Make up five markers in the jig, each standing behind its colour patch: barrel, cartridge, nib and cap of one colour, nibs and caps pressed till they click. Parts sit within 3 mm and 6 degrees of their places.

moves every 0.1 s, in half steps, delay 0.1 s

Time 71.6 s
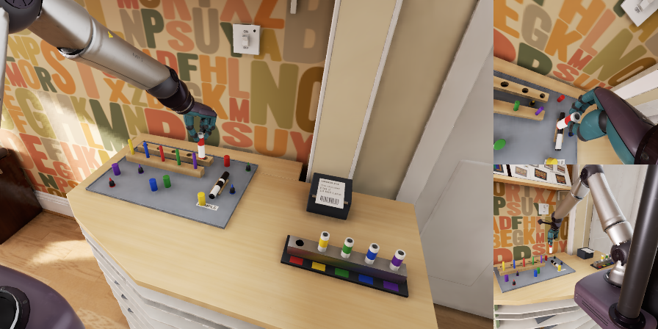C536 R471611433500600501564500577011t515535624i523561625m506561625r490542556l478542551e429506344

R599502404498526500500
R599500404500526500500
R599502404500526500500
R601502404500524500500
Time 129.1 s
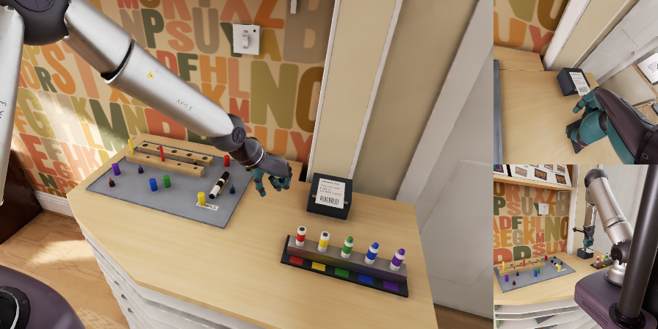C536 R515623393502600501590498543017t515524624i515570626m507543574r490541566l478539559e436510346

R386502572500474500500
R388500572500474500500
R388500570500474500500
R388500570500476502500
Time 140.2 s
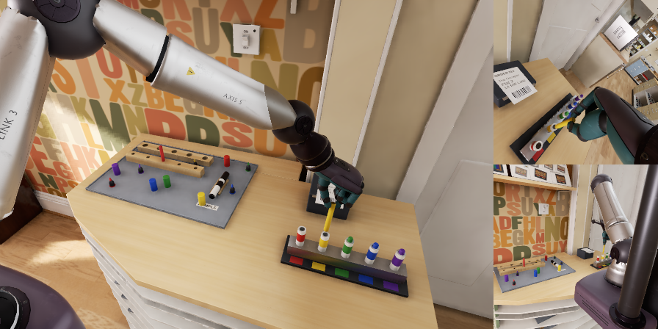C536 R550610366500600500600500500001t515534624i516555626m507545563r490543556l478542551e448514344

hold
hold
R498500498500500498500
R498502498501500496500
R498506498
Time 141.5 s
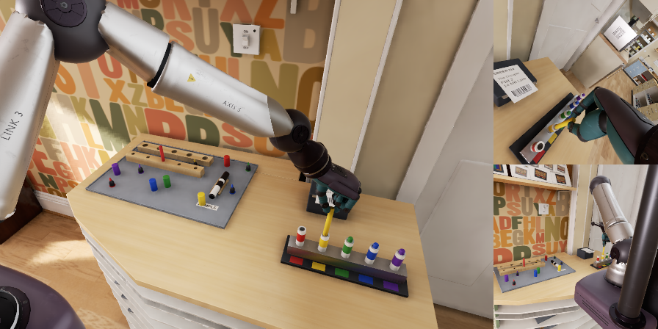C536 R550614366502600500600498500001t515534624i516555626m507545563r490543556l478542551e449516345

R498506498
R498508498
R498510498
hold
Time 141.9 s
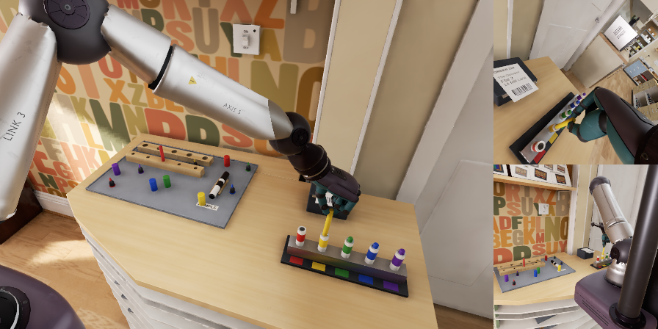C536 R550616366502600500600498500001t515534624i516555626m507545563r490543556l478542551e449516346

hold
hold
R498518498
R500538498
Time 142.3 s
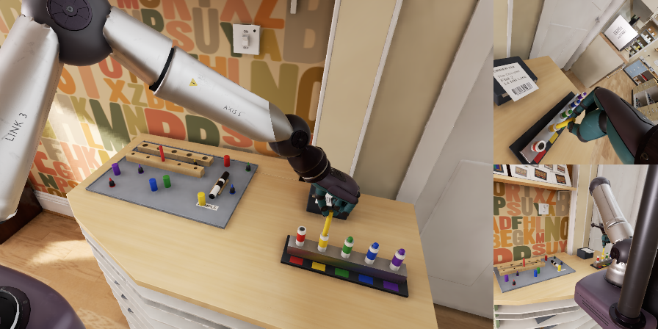C536 R550617366502600500600498500001t515534624i516555626m507545563r490543556l478542551e449517346

R498562498
R498570500
R498562500
R498546498502500498500
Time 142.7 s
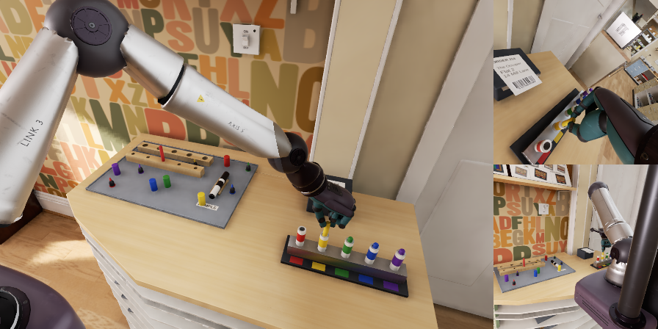C536 R550627366502600500600498500001t515534624i516555626m507545563r490543556l478542551e452521348

R498528498
R498516498
hold
hold
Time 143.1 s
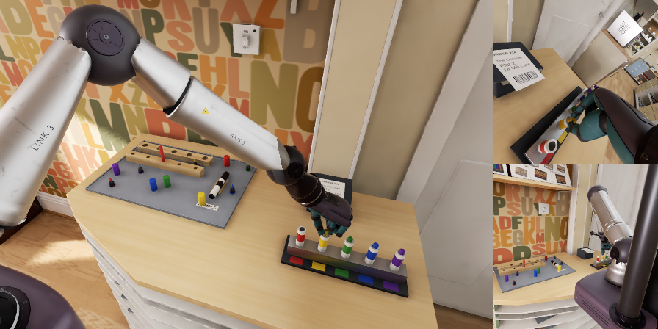C536 R550632366503600501600497500001t515534624i516555626m507545563r490543556l478542551e454525350

hold
R498496498t501509498i501491497
R498492498t500503499i500497499
R498476500t500499500i500501500
R494460503500498500500t500497500i500503500
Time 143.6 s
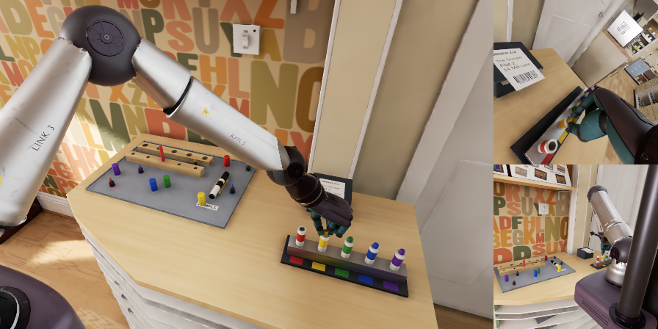C536 R550632366503600501600497500002t515533624i516555626m507545563r490543556l478542551e454525350

R476450517500494500500t500495500i499505500
R451452534500488500500t500488500i499515499m500499505r500500503l501498503
R424466555498482500500t500492500i499512499m500499504r500499503l500499503
R409482567498478500500t500497500m500499507r500498507l501498506
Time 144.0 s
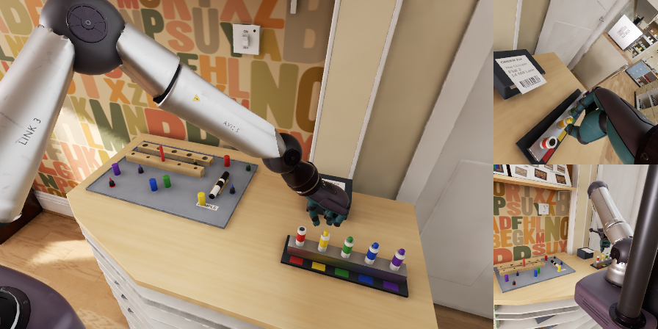C536 R547625369503600501600497503011t515527624i515562626m507545564r490542556l478541552e450519349

R400494574500476502500t500502500m500500504r500499503l500499504
R398500576500476502500m499501504r500500502l500500503
R397500578500476502500i500499500m500500502r500500502l500500502
R397500578500476500500m500500502
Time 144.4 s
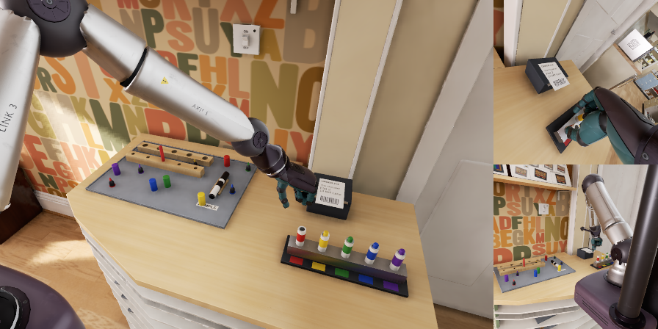C536 R530623382502600501598498517018t515524624i515570625m507544570r490541562l478540557e438515351

R398500576500476500500m500500502r500500502
R398502576500474500500m500500502r500500502l501500501
R398502576500474502500r500500502
R400500576500476502500m500500502
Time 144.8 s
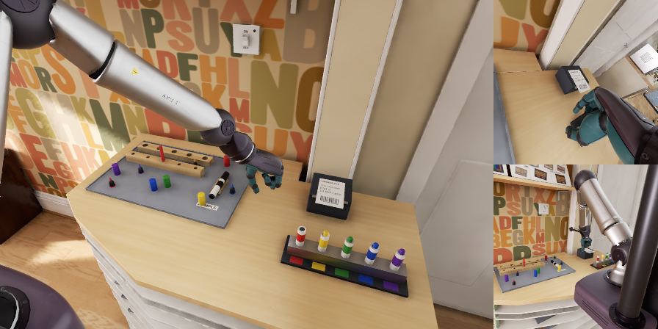C536 R509623398502600501594498534017t515525624i515569625m507544573r490541565l479539559e424513354

R398500576500476502500r500499501
R398500576500476500500
R398502576500474500500
R400502576500474502500
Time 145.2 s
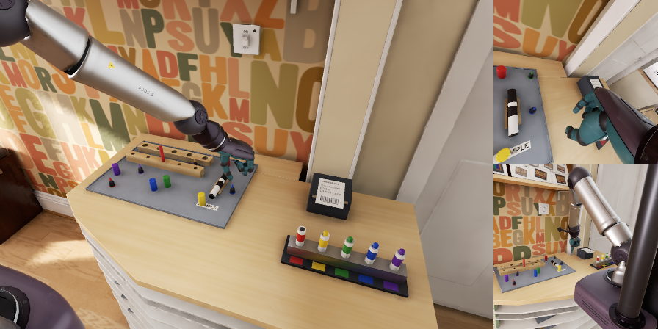C536 R494623410501600500589498546017t515525624i515569625m507544574r490540566l479539559e417513355

R400502576500476502500
R400500576500476502500
R398500576500476500500
R400500576502476500500
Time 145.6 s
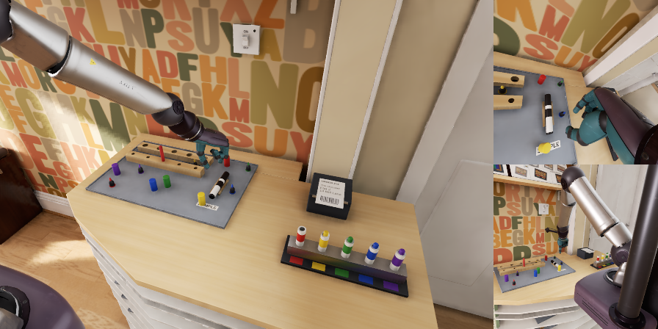C536 R473624427501600500579499561017t515525624i515569625m507544574r490540566l479539559e407515357

R400500574502476500500
R400502574500474502500
R400500576500474502500
R400500576500476502500
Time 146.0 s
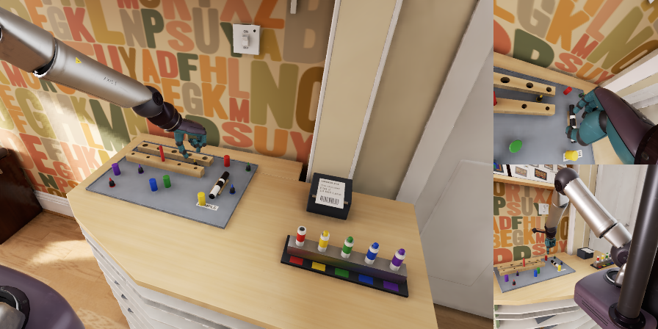C536 R457624439501600500570499571017t515525624i515569625m507544574r490540566l479539559e402518359

R398500576500476502500
R402500572500476500500
R411504565502478500500
R424508555502482500500
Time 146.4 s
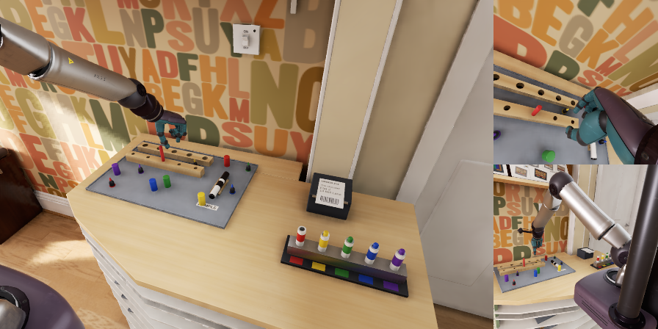C536 R437625455500600500557500582017t515525624i515569625m507544574r490540566l479539559e397524363

R447514540502486502500
R464520526500490502500
R484518512
R494514503
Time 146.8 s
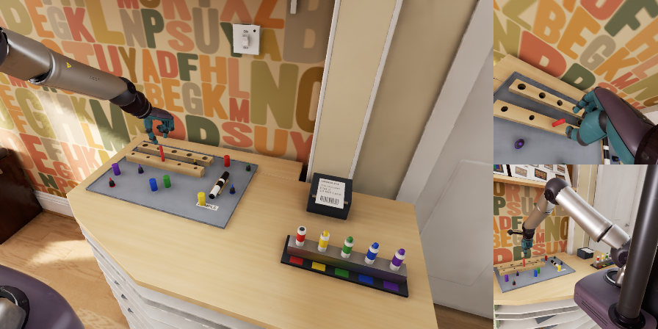C536 R428627462500600500551500586017t515525624i515569625m507544574r490540566l479539559e396527365

R498506500
hold
hold
hold
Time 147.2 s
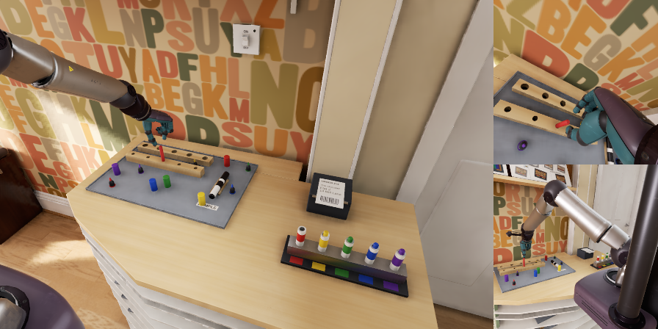C536 R427629463499600500550500587017t515525624i515569625m507544574r490540566l479539559e396529366

hold
hold
R502500496
R504498497
R504498497
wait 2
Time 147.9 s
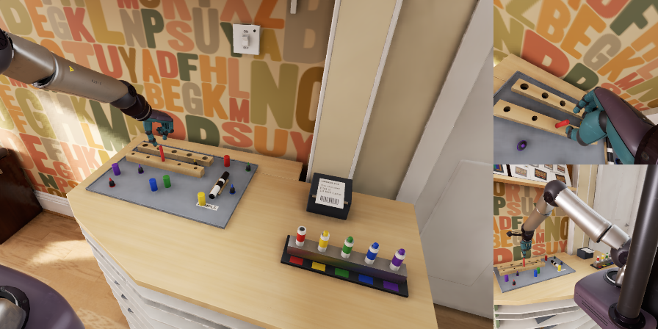C536 R428629463499600500550500587017t515525624i515569625m507544574r490540566l479539559e396529366

R501508496
R501518496
R501528496
R502528498
R502522498
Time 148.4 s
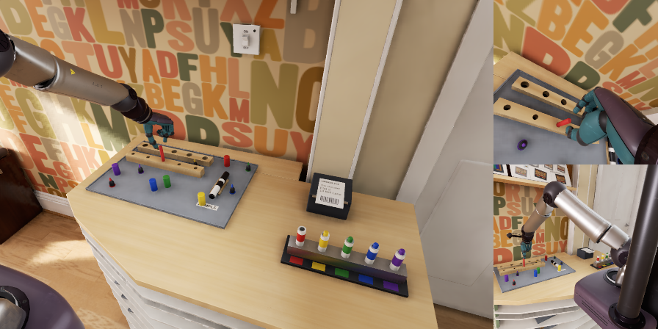C536 R427633462499600500550501587017t515525624i515569625m507544574r490540566l479539559e396531367

R502514498
hold
hold
hold
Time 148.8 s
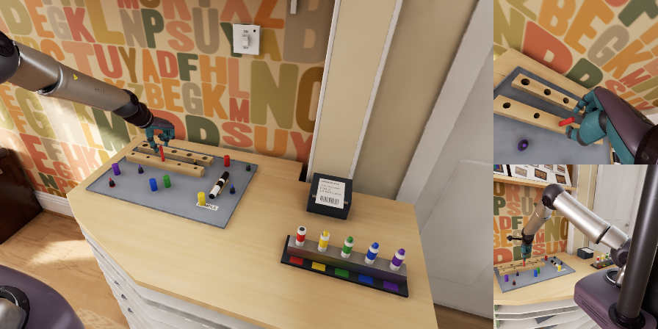C536 R428636462499600500550500587017t515525624i515569625m507544574r490540566l479539559e396532368

Rt500505500i500496500
hold
Rt500505500i500496500
Rt500505500i500496500
Rt500504500i500496500
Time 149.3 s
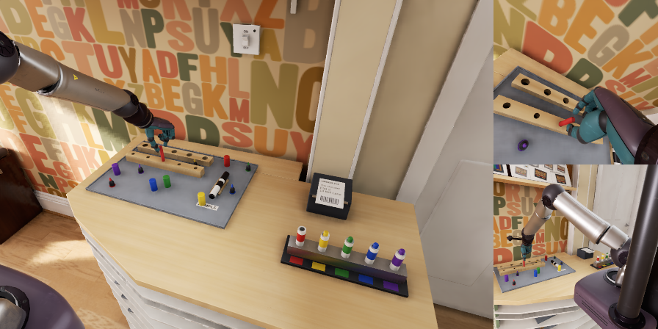C536 R428636462499600500550500587010t515530624i515565625m507544574r490540566l479539559e396532368

Rt500504500i500496500
Rt500505500i500496500
Ri501496500
Rt500505500i501496500
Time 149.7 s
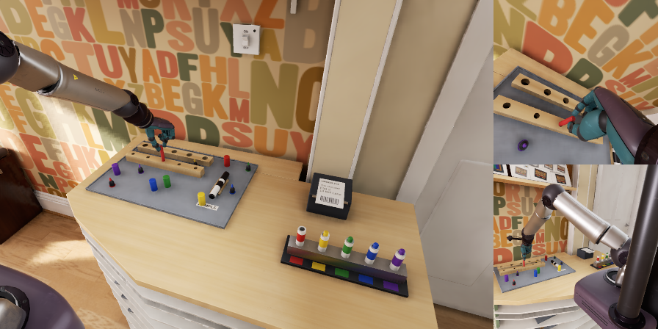C536 R428636462499600500550500587002t515535625i515560625m507544574r490540566l479539559e396532368

Rt500502499i500499499
Rt500506498i500495498m500500499r500500499l500500499
Rt501510496i501490496m500500497r500500497l500500497
Rt501511496i502489496
